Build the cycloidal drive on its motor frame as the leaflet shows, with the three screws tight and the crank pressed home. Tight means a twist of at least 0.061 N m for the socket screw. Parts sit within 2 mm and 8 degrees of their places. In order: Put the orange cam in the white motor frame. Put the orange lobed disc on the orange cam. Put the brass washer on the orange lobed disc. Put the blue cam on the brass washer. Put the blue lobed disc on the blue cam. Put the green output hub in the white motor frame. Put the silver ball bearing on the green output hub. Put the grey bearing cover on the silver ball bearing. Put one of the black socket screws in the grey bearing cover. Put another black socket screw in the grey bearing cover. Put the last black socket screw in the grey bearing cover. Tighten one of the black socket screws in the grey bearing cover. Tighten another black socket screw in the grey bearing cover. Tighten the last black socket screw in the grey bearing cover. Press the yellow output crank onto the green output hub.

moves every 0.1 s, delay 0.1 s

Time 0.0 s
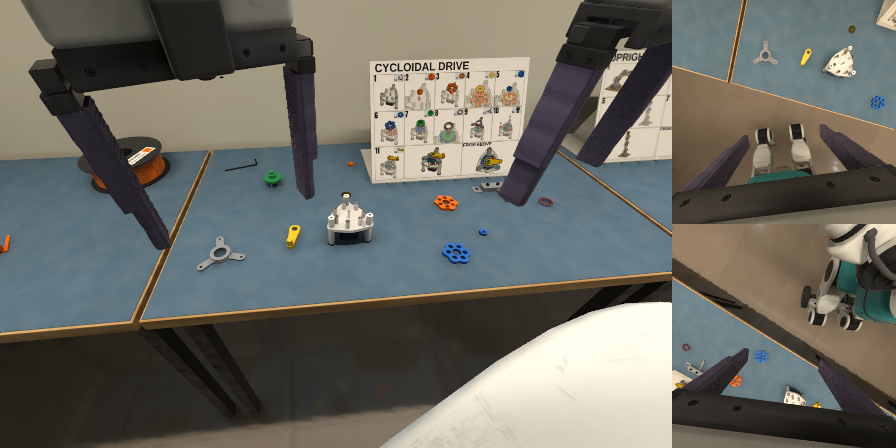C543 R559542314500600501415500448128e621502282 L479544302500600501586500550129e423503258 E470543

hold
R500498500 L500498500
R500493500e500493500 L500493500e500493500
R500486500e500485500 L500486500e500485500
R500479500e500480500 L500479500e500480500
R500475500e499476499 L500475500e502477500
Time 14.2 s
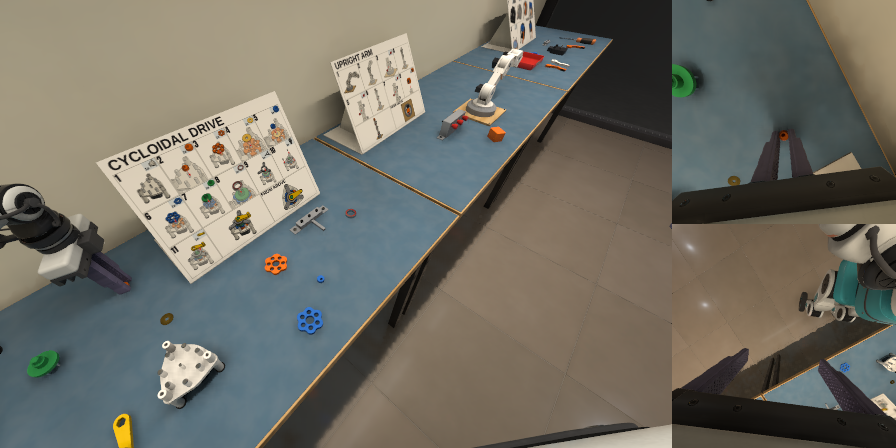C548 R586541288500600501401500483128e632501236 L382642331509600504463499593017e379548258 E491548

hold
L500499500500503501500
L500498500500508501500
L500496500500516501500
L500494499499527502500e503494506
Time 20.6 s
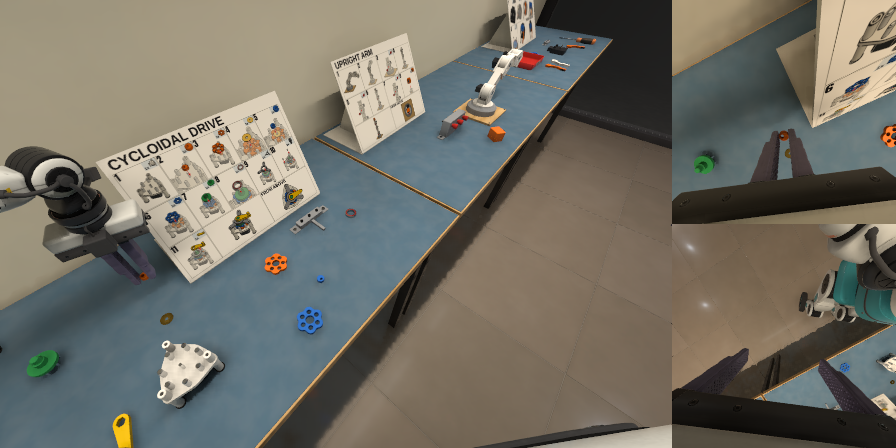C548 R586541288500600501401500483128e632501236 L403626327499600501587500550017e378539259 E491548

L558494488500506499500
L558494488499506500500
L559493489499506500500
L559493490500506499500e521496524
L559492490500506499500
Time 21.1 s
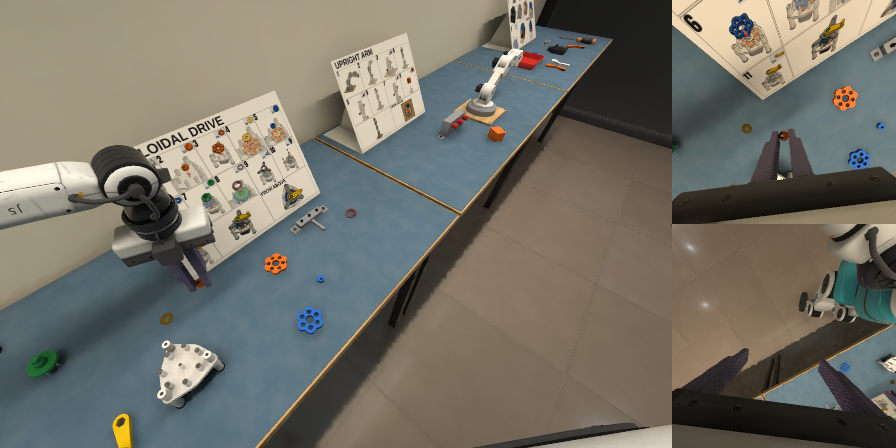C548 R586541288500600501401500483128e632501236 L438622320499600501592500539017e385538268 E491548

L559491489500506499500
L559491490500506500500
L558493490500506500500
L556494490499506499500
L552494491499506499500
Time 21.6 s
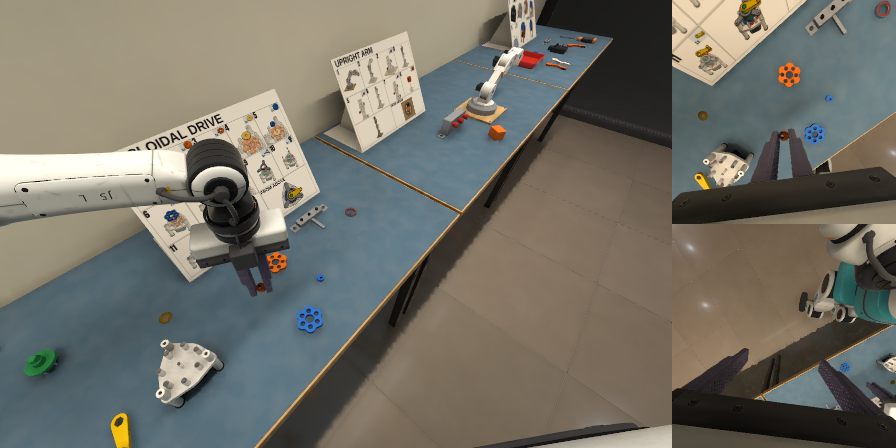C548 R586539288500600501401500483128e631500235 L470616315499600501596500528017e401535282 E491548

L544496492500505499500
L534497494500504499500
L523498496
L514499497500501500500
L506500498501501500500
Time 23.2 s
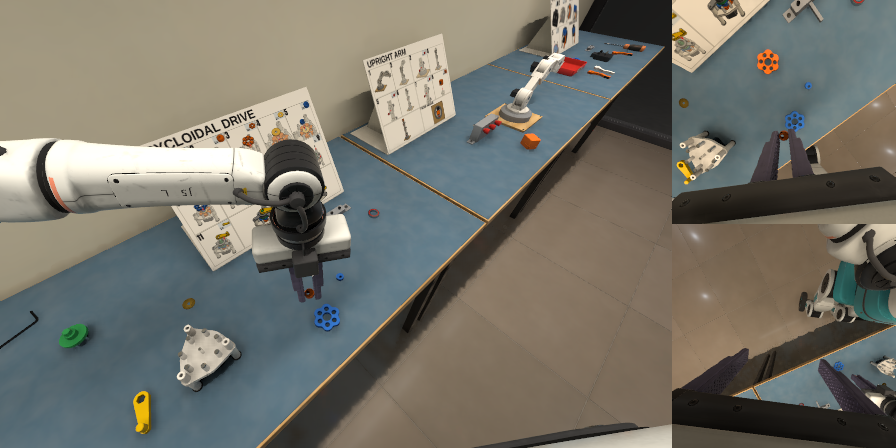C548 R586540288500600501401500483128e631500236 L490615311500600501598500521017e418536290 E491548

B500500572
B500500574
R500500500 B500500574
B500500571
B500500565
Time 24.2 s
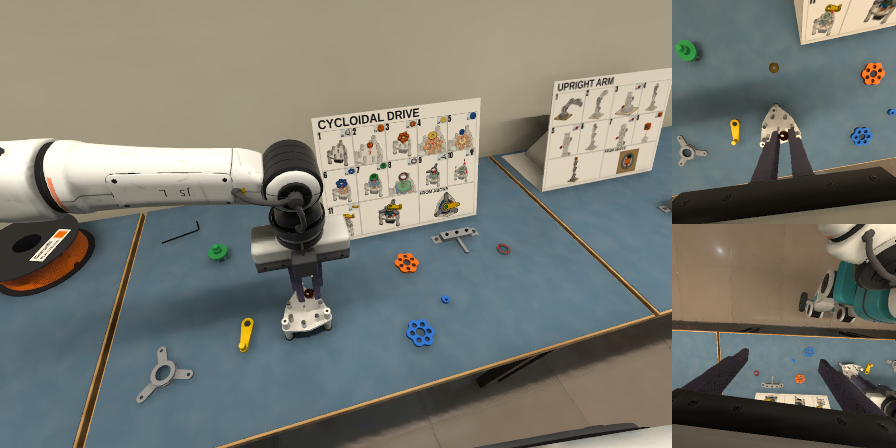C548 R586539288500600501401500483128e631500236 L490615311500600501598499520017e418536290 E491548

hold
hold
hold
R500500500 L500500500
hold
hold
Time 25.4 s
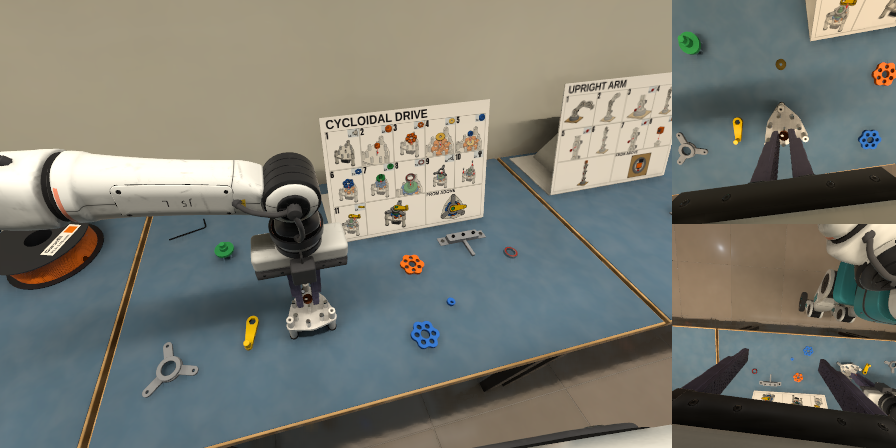C548 R586540288500600501401500483128e632500236 L489619310500600501598500521017e417538290 E491548

hold
hold
hold
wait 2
L502501501
L503503501
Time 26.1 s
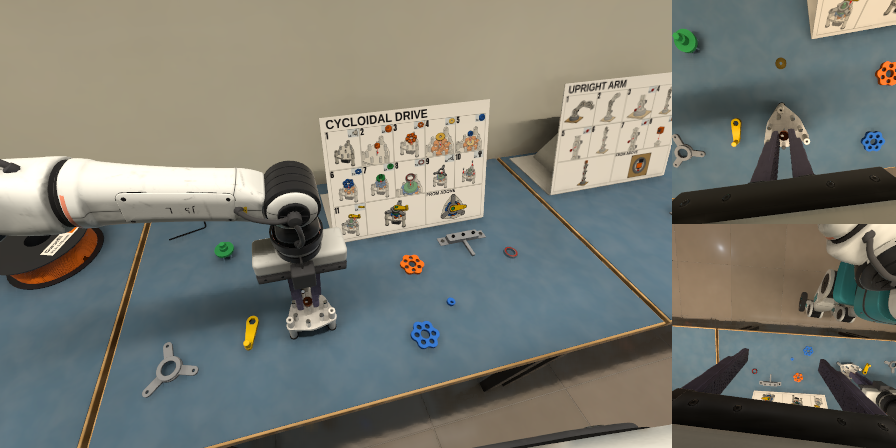C548 R586540288500600501401500483128e632500236 L489621310500600501598500521017e418539290 E491548

L503505500
L501505500
L501503500
hold
hold
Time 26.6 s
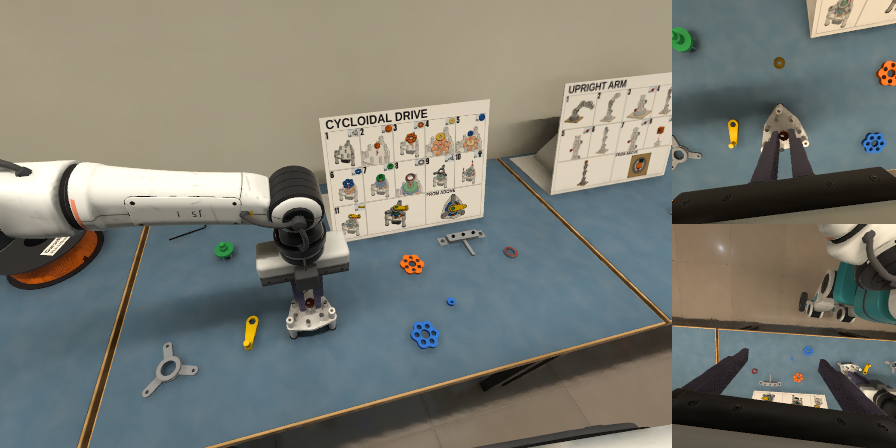C548 R586540288500600501401500483128e632500236 L489623310500600501598500521017e419540290 E491548

L500500500
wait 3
L500500499499499499500
L499501499
L499503500
L500504500
L501504500
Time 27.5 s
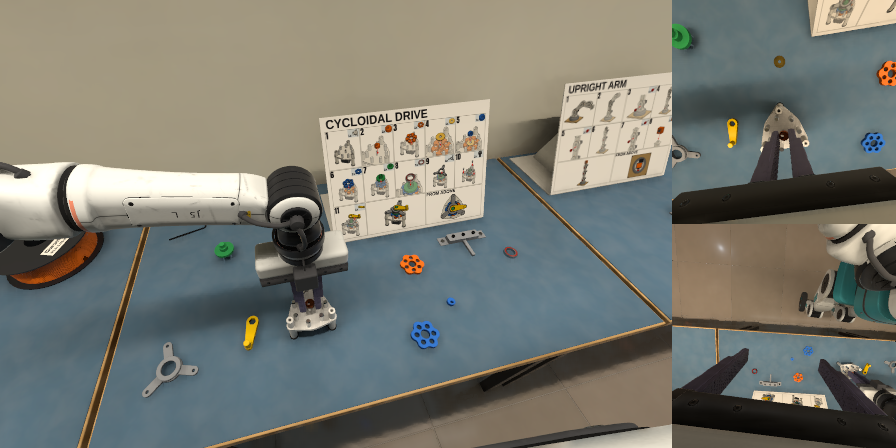C548 R586539288500600501401500483128e632500235 L489623310501600501598499522017e418541290 E491548

L500504500
L500505500
L500505500
L500505500
L500505500
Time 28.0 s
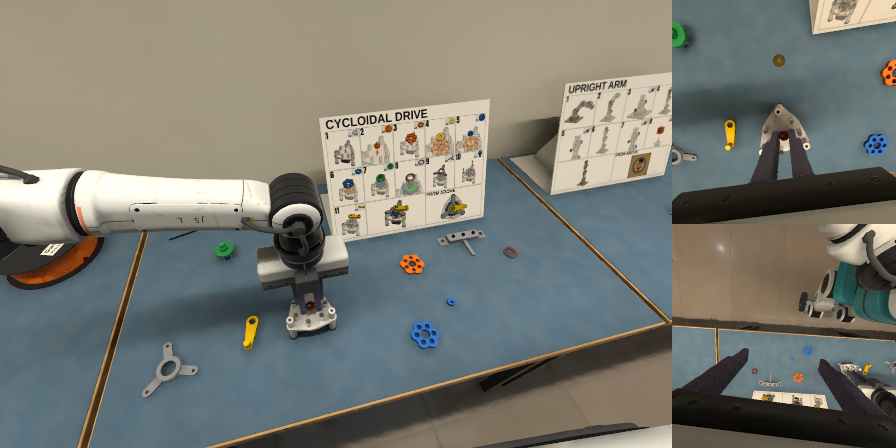C548 R586540288500600501401500483128e632500236 L490626310501600501598499522017e419542290 E491548

L500506500
L500506500
L500505500
L500504500
hold
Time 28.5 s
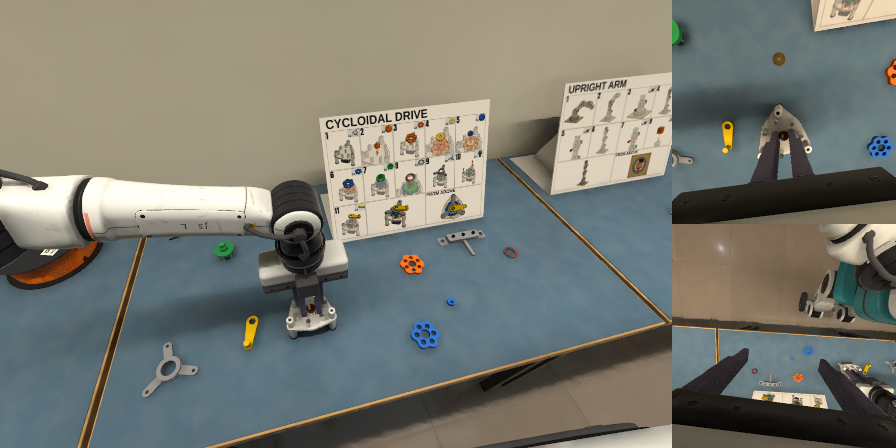C548 R586540288500600501401500483128e632500236 L490628310501600501598499522017e419543290 E491548

hold
L499503500500500500500
hold
hold
L500500500
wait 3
L500500500500500500515
L500500500500500500504
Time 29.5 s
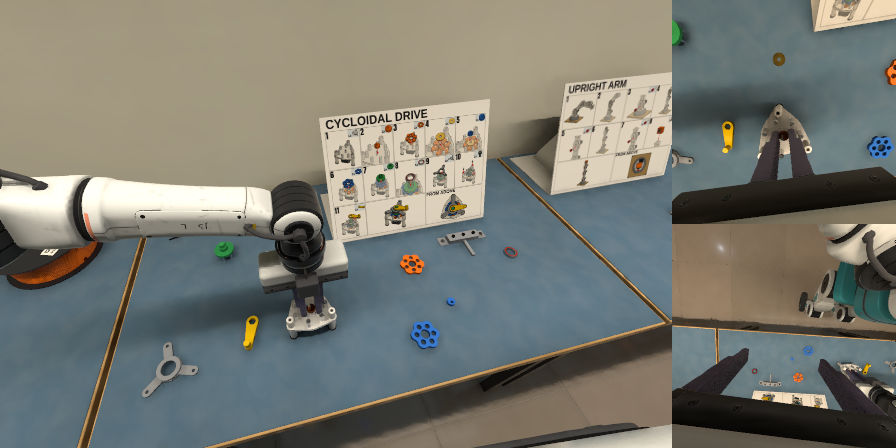C548 R586539288500600501401500483128e632500236 L490628310501600501598499522017e419543290 E491548

L500499500
L500495500
L500488500
L500481500
L500479500
L500484500
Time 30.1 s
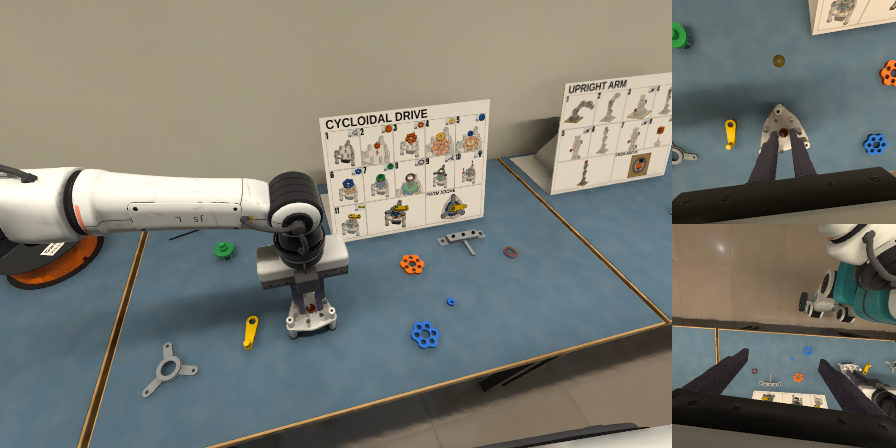C548 R586539288500600501401500483128e632500235 L490625310501600501598499522021e418541290 E491548

L500491500
hold
hold
hold
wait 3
R501501500
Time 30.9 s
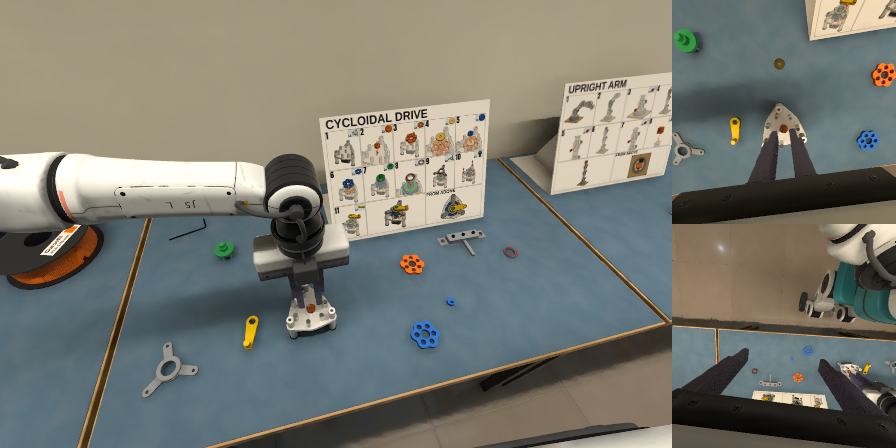C548 R586540288500600501401500483128e632500236 L490619310501600501598499522021e418538290 E491548

R502503500500501501500
R503505501500501502500e504508498
R505507502500501503500e505511497
R505509502500501504500e507515497
R505512502500501505500e508519498
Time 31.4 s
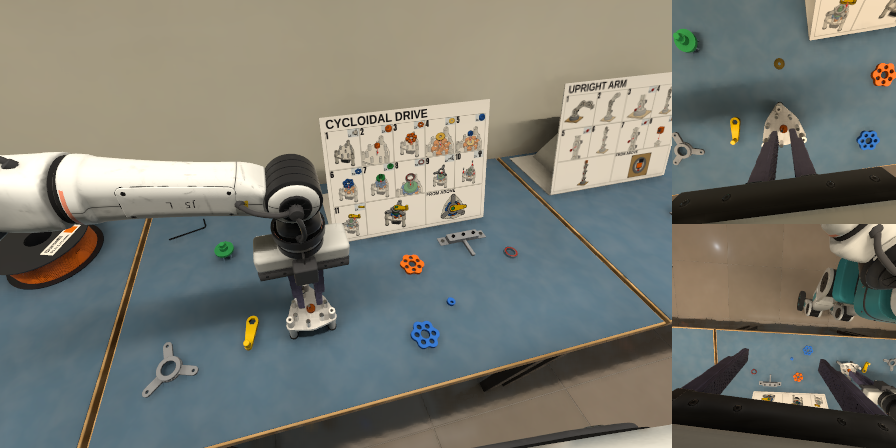C548 R588541288497600501401497484128e633504235 L490619310501600501598499522021e418538290 E491548

R505514504500500505500e508522500
R503516505500499506500e508524502
R501518506500498506500e508525505
R498520507500497505500e507526509
R494521508500496505500e505527513
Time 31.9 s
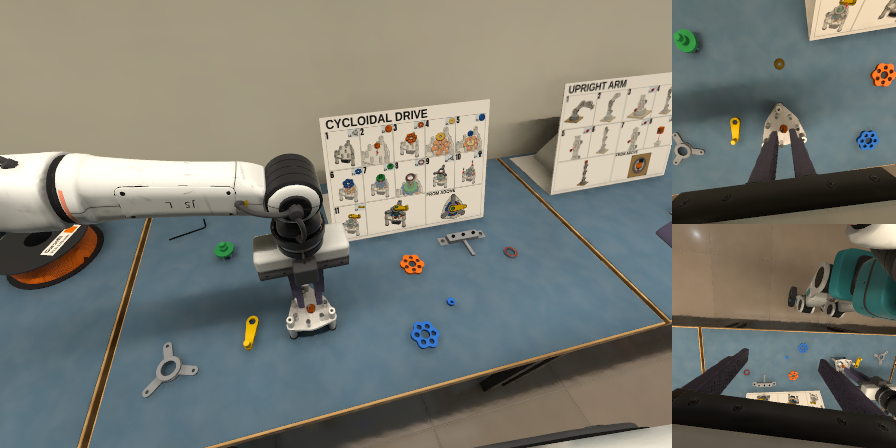C548 R590550290486599501402486483128e638517236 L490619310501600501598499522021e418538290 E491548

R491520509500494504500e503527517
R488519511500492503500e502524522
R485519512500491502500e500521525
R483516512500491501500e498516526
R482515511500490499500e496513527
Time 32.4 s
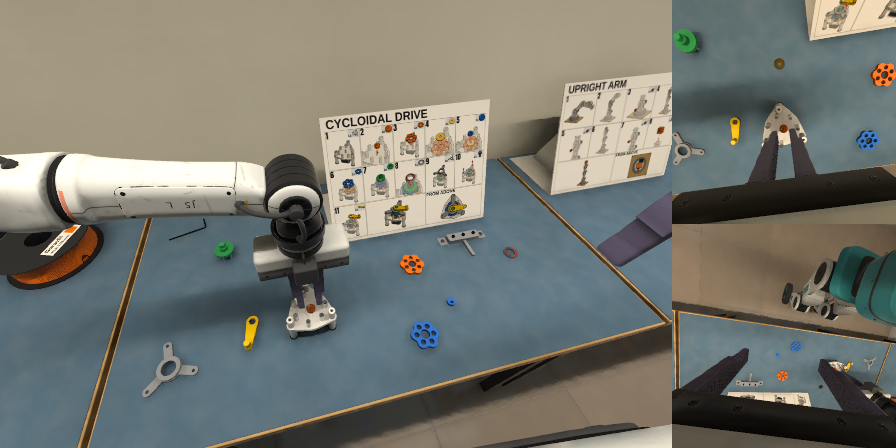C548 R584560296479598498406479471128e639529246 L490619310501600501598499522021e418538290 E491548

R482512511501489498500
R482511511502489497500
R484509511502490496500
R486506510502490494500
R488505509503491494500e491495523
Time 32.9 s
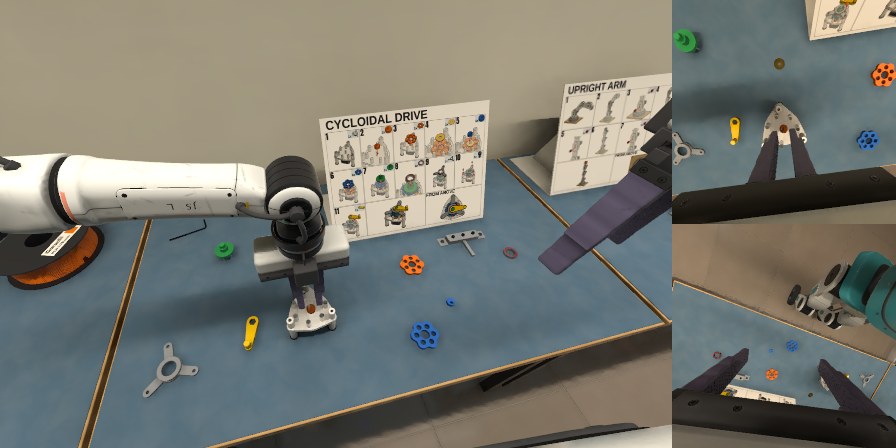C548 R575567301483598496412483455128e635538263 L490619310501600501598499522021e418539290 E491548

R490504508503492494500
R494502506503493494500e499467501 Le500500501
R495502505502494495500e499467499
R497501506502495495500e499474500
R498501504502496496500e496486504
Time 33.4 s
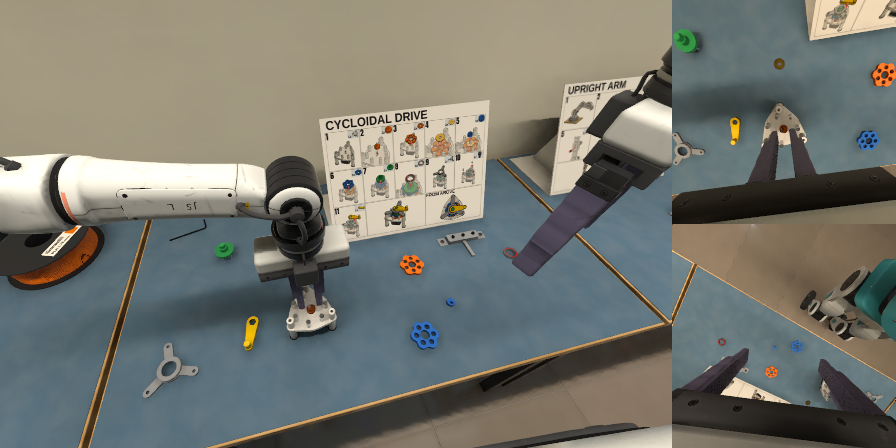C548 R570569306495600499420496441128e631531271 L490619310501600501598499522021e418539290 E491548

R499500503501498498500e498494503
hold
R500500500
hold
hold
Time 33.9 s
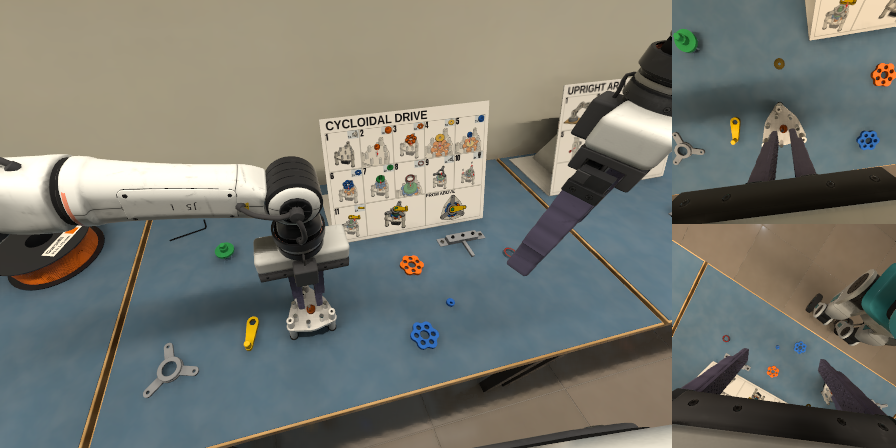C548 R569570307499600500422500438128e630528272 L490620310501600501598499522021e418539290 E491548

R499495502500500499460 L498492499
R497493505500502499460 L494484498500498500500
R493506513501510500460 L482476494500493500500
R489524522501519500500 L469470489500488500500
R486538526500523500500 L458467485500484500500
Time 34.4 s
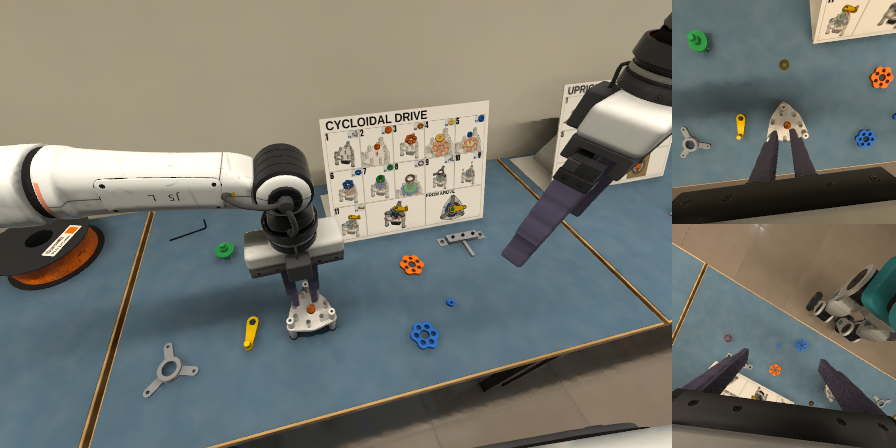C548 R567569310500600501418500443128e628527275 L486613309501600501596499527021e414535289 E491548

R484546528500525500460 L451467483500482501500
R484549528501525500480e487510518 L447467480499482501500
R484549528501525500500e487510518 L447467479499482500500e455484460
R484548528502525500500 L447468480499482500500
R485547527502525500500 L447469481499482501500
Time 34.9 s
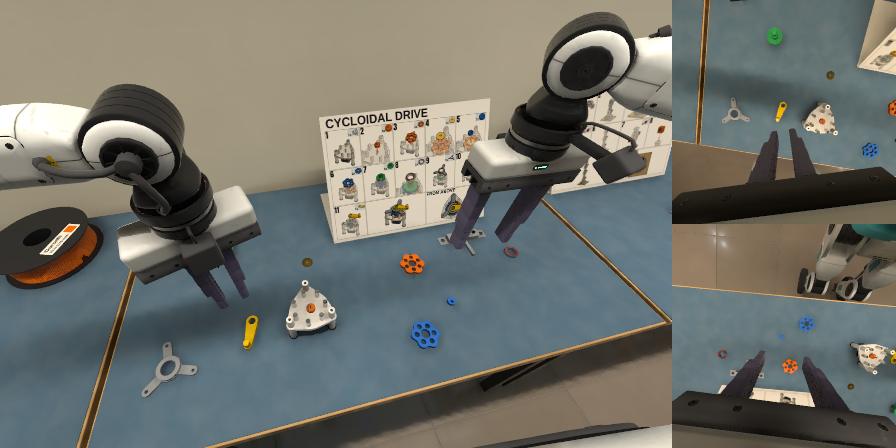C548 R559592325501600500401501485068e621531285 L460594299500600502583498556021e389525272 E491548

R485547527501525500500 L447469481499482501500
R485547528501525501500 L448469481499482501500
R485546526502527501500 L448470482499483501500
R487544523502526500500 L450472483499484501500e481499454
R490539518501516500500 L457476485499486501500
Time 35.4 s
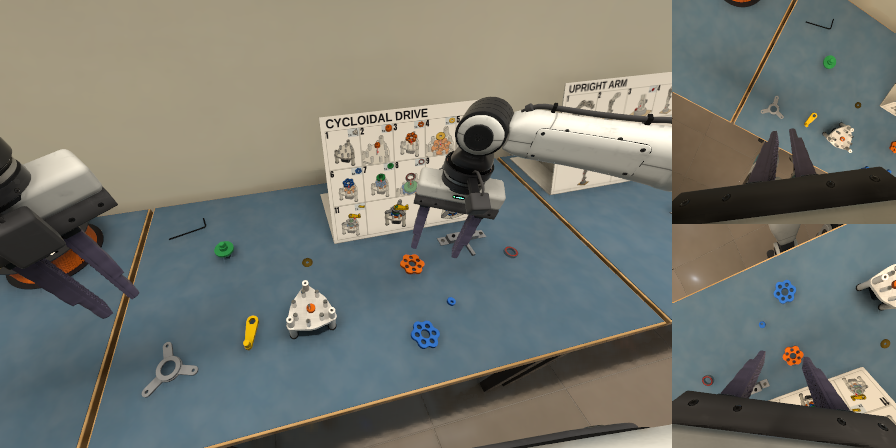C548 R551618339501600500406501533068e611541296 L433577289500600502561498580021e372523245 E491548

R493532512501506500500 L465481488499488501500
R497523506 L476486492499492500500
R500513503 L486491495499495500500
R500506501 L493496497
hold
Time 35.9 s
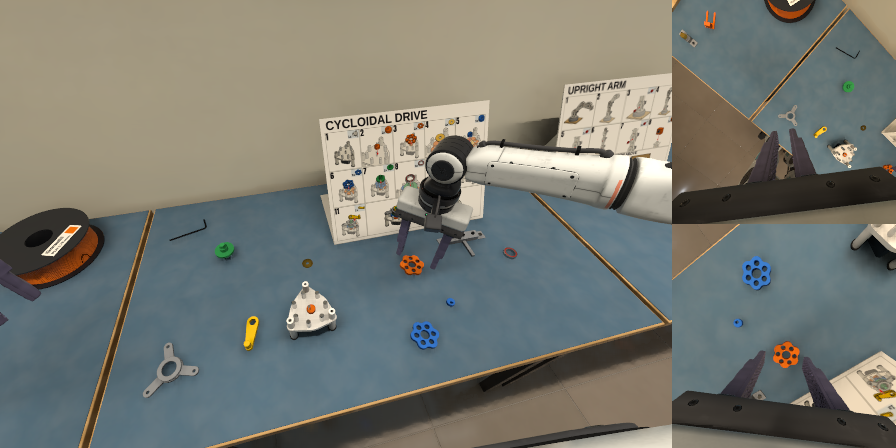C548 R548633344502600500412502547068e604548300 L417569284500600502545499589021e367525230 E491548

hold
hold
hold
R499503501
R498508501500499501500
R498513501
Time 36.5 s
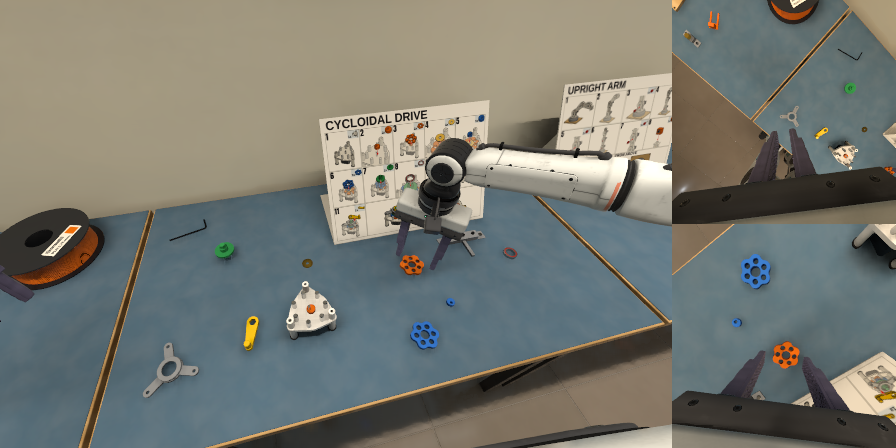C548 R547635345502600501412501547068e604549300 L416569283499600501544499590021e367525230 E491548

R499515501
R499513501
R499508501
hold
R500501499
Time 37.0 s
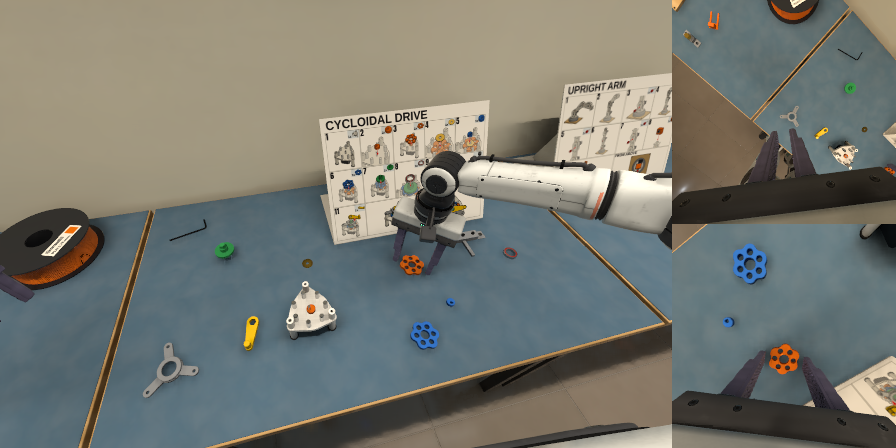C548 R547641345501600501411500546068e602552300 L416569283499600501544499590021e367525230 E491548

hold
R500500500
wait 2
R500500500500500500460
R500500500500500500460
R500500500500500500460
hold
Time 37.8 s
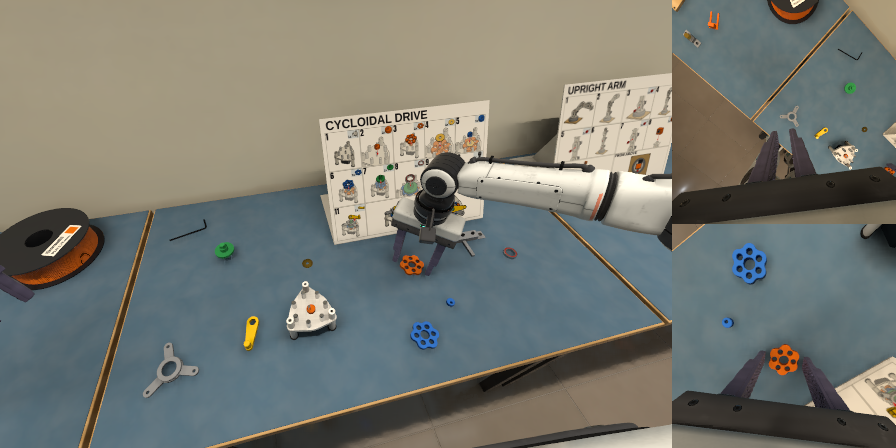C548 R547641345501600501411500546068e602552300 L416569283499600501544499590021e367525230 E491548

R500500500500500500460
R500500500500500500490
R500500500500500500490
R500500500500500500490
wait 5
R500492500
R499483499e503489501
R493469496
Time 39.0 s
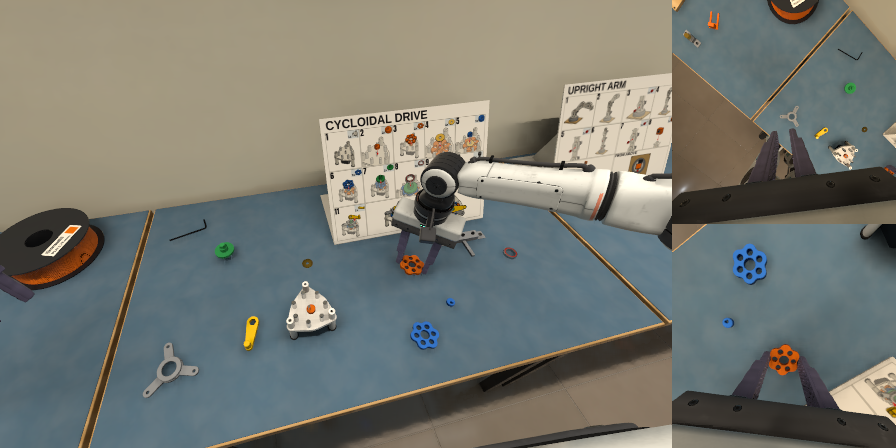C548 R547640345501600501411500546051e602552300 L416569283499600501544499590021e367525230 E491548

R485460491499498500500
R470463483499490500500
R457473475499481500500
R449484471500478500500e474494515
R446490469500479500500e469496516
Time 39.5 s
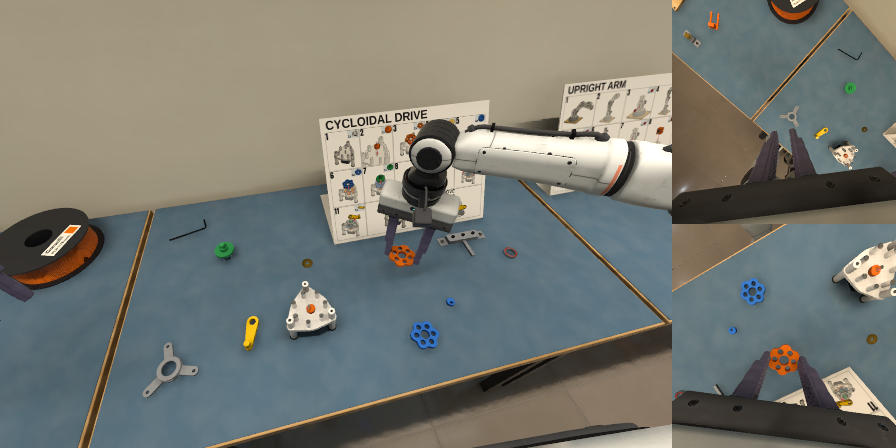C548 R534623338500600501405500532051e599545303 L416569283499600501544499590021e367525230 E491548

R445493468499480500500e463498516
R446494468499480500500e458500515
R447493469500479500500e458499512
R450494470500480501500e457500509
R456498475500484501500e461501506
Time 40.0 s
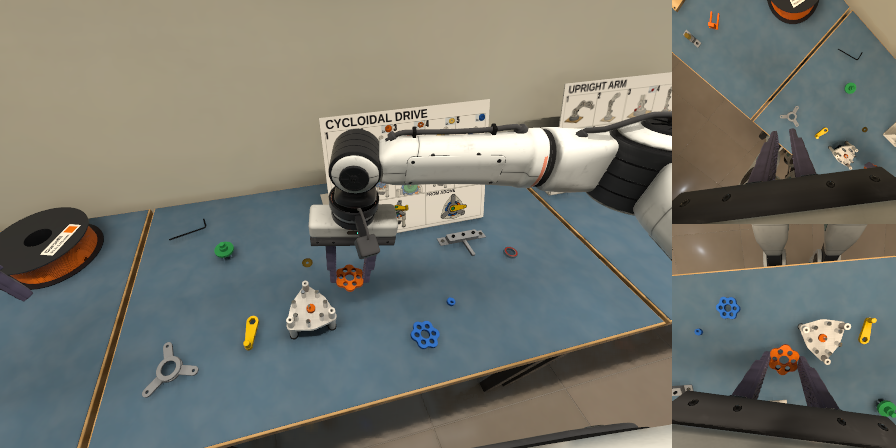C548 R505618321501600501400501493051e579543311 L416568283499600501544500590021e367525230 E491548

R466505480499488501500e468505503
R479509488500493501500
R491511494
R498507498
hold
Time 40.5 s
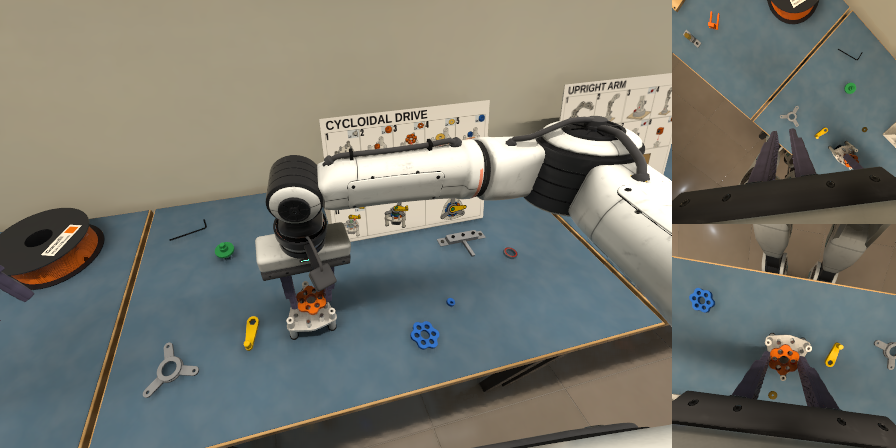C548 R490621312500600501403500474051e564545312 L416569283499600501544499590021e367525230 E491548

hold
R500500500
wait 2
R500502500
R499503499500501500500
R499504499
R500503499
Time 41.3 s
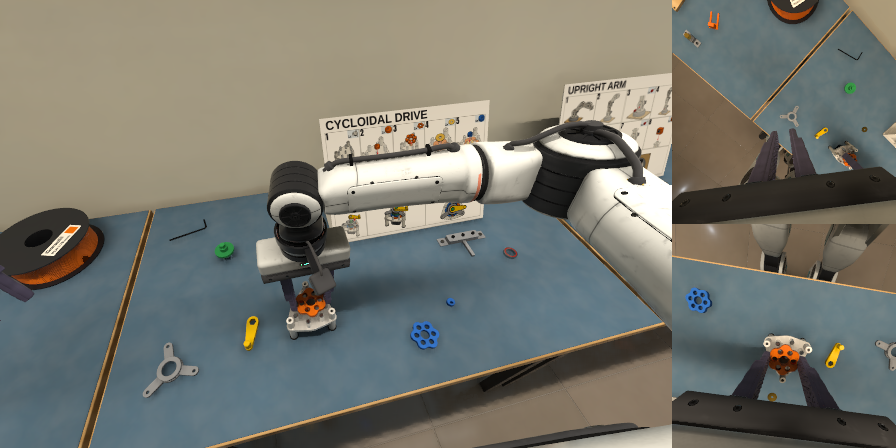C548 R490622311500600501403500475051e564546312 L416569283499600501544499590021e367525230 E491548

hold
R500501500
hold
hold
hold
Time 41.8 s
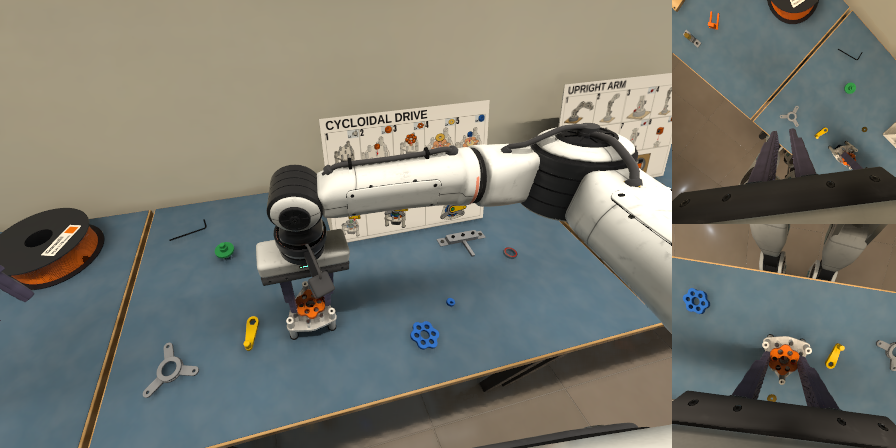C548 R490623311500600501403500475051e564547312 L416569283499600501544499590021e367525230 E491548

hold
R500500501500499499500
R500501501
R500502500
R500503500
R500503500
R500503500
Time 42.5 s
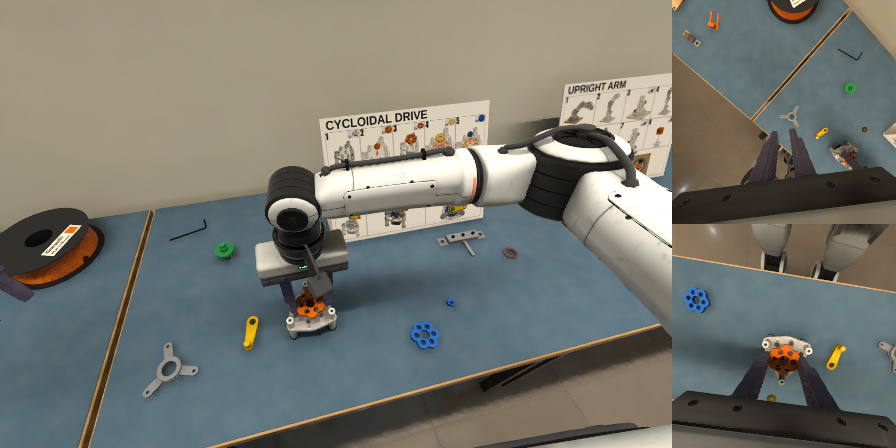C548 R490624311501600501403501474051e563547312 L416569283499600501544499590021e367525230 E491548

R500503500
R500503500
R500504500
R500500500
hold
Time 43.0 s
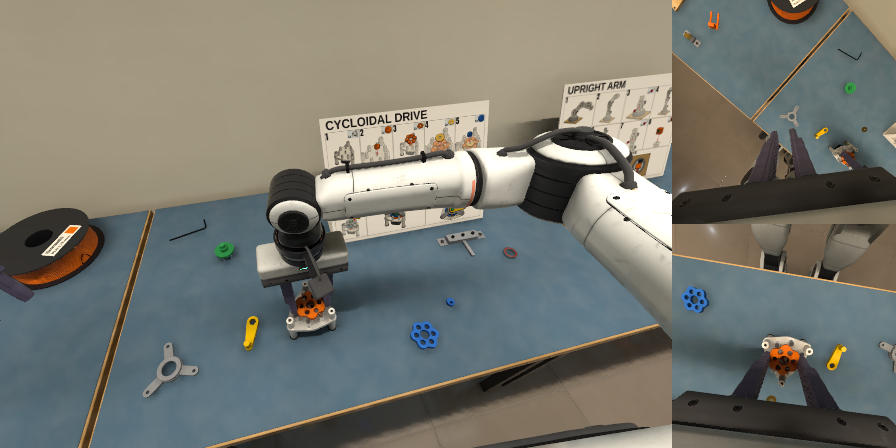C548 R490625312500600501403500474051e563548312 L416569283499600501544499590021e367525230 E491548

hold
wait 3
R500500500500500500514
R500500500500500500506
hold
hold
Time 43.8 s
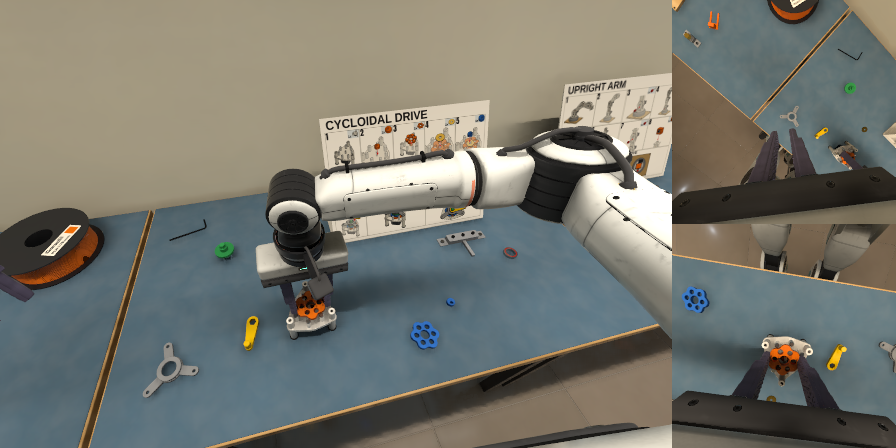C548 R490625311501600501403501474054e563548312 L416569283499600501544499590021e367525230 E491548

hold
hold
hold
R500496500
R500491499
R500489500
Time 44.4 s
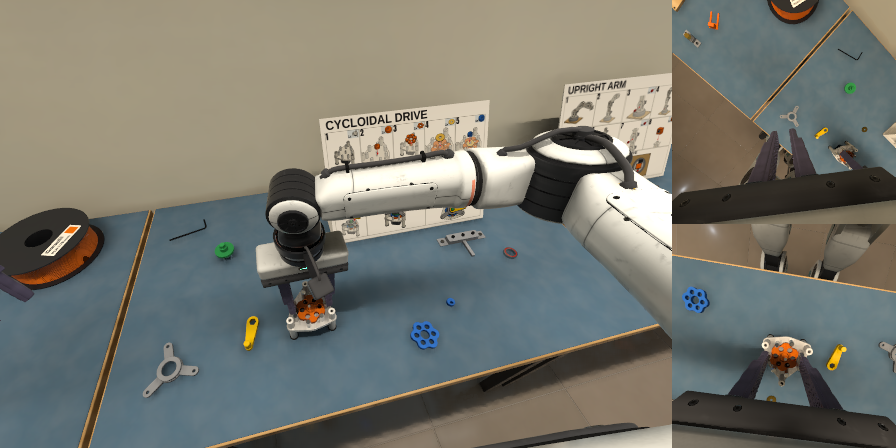C548 R490625311501600501403501474057e563547312 L416569283499600501544499590021e367525230 E491548

R500491500
R500494501
hold
hold
R500500500
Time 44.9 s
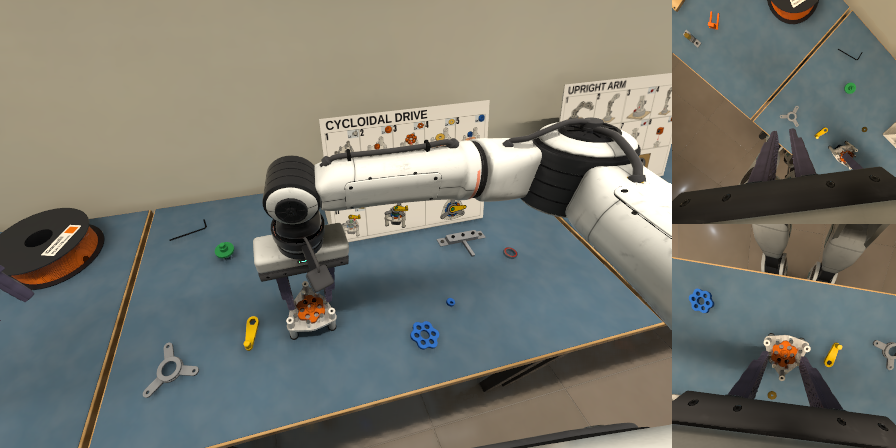C548 R490620311501600501403501474057e564545312 L416569283499600501544499590021e367525230 E491548

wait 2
R499494501500500500481
R499488506500501500500
R497490523500509500500
R494497540500517500500
R491505551500523501500
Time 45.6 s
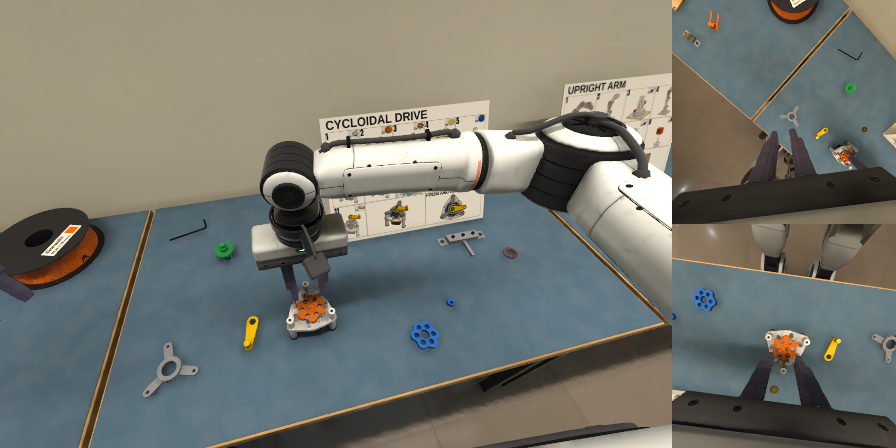C548 R489617316501600501402501480038e563544313 L416569283499600501544499590021e367525230 E491548

R491512555500525501500e480504499
R492521553500525500500e475507497
R493528546501522500500e472512495
R494533530501513500500
R497533515
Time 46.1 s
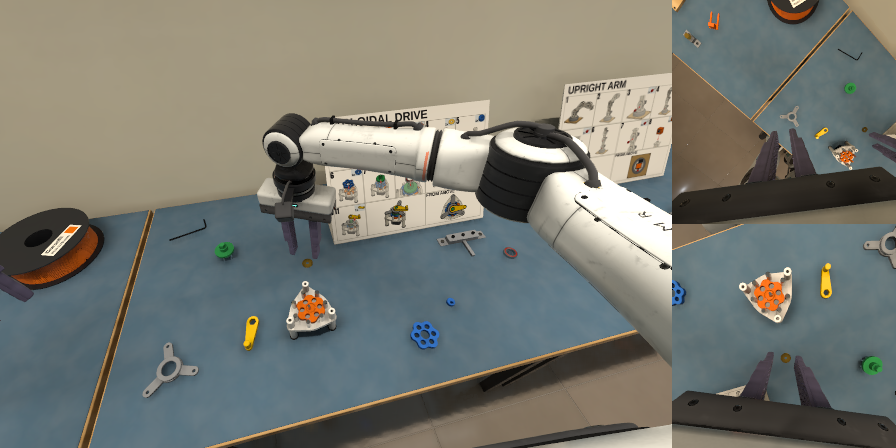C548 R484625343501600499403501523038e551548311 L416569283499600501544499590021e367525230 E491548

R499525506
R499514502
R500506500
R500502500
hold
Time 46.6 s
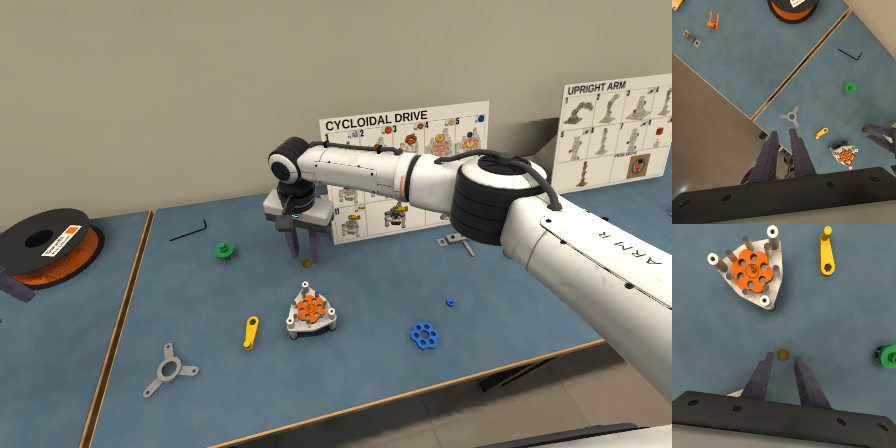C548 R484636347501600500404501527038e546554309 L416569283499600501544499590021e367525230 E491548

hold
hold
R500503500
R500507500
R501511499
R501514499
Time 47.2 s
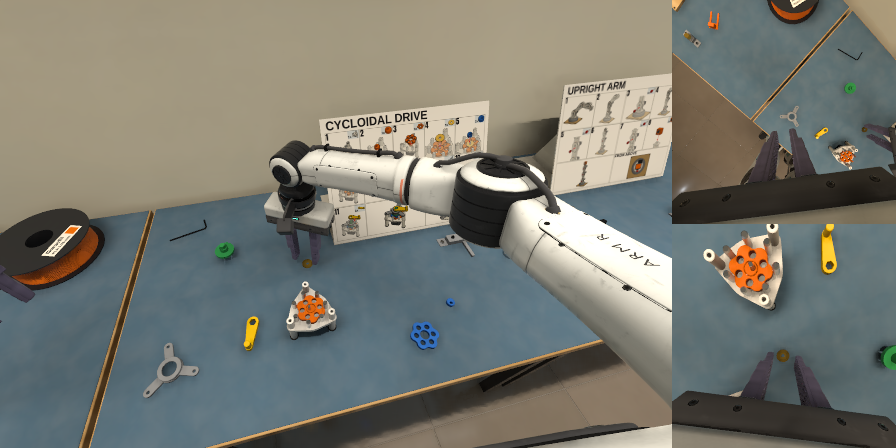C548 R484637347501600500404501527038e546554309 L416569283499600501544499590021e367525230 E491548

R501512500
R500507501501500501500
R500503500
R500501500500500500500
R500500500
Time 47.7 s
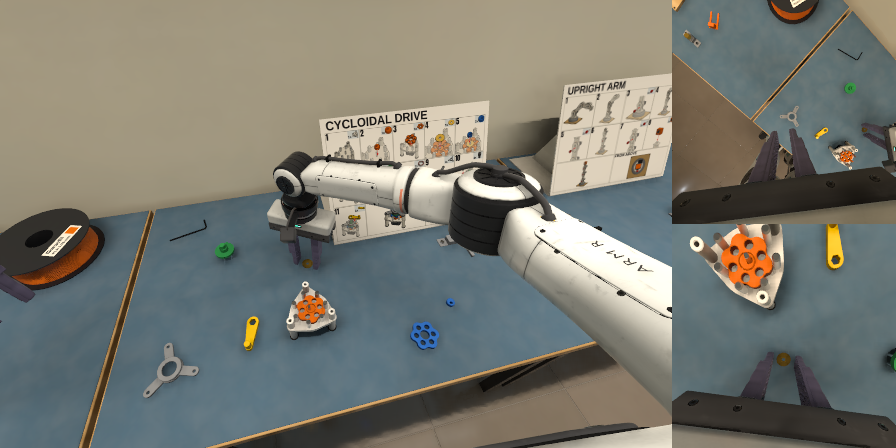C548 R484642347500600501404500527038e546557308 L416569283499600501544499590021e367525230 E491548

hold
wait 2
R500501500
R500502500
R500503500
R500500500
